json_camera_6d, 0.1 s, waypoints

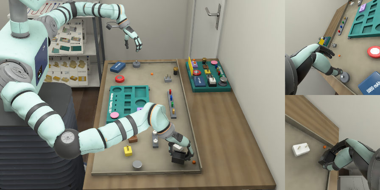R 136 218 1074, 2 81 59, 95 17 -26, 41, tips 13 10 104, 17 63 106, 3 64 105. L -53 -248 1566, 1 81 59, -86 -29 42, 49, tips 13 -8 105, 18 -70 106, 4 -70 106. Base. Camera 1670, -1 -81 -59
{"right": {"position": [0.136, 0.218, 1.074], "rotation": [0.307, -0.564, 0.767, 0.952, 0.168, -0.257], "gripper": 0.041, "thumb": [0.013, 0.010, 0.104], "index": [0.017, 0.063, 0.106], "middle": [0.003, 0.064, 0.105]}, "left": {"position": [-0.053, -0.248, 1.566], "rotation": [-0.508, 0.513, -0.691, -0.861, -0.291, 0.417], "gripper": 0.049, "thumb": [0.013, -0.008, 0.105], "index": [0.018, -0.070, 0.106], "middle": [0.004, -0.070, 0.106]}, "base": [0.000, 0.000, 0.000]}

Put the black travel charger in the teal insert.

{"right": {"position": [0.123, 0.179, 1.083], "rotation": [0.188, -0.571, 0.799, 0.982, 0.104, -0.158], "gripper": 0.027, "thumb": [0.014, 0.030, 0.101], "index": [0.017, 0.049, 0.103], "middle": [0.004, 0.056, 0.104]}, "left": {"position": [-0.053, -0.248, 1.566], "rotation": [-0.505, 0.514, -0.693, -0.863, -0.288, 0.415], "gripper": 0.049, "thumb": [0.013, -0.008, 0.105], "index": [0.018, -0.069, 0.106], "middle": [0.003, -0.071, 0.106]}, "base": [0.000, 0.001, 0.001]}
